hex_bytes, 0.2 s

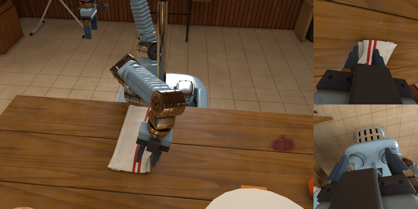R -312 603 1302, 0 100 0, 10 0 99, 94. L -27 682 578, -26 96 -2, -96 -26 13, 37. Camera 1490, 0 63 78, 100 -1 0

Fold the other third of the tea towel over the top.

7FD7FC7FF8008008000007E188D692A2A811806842
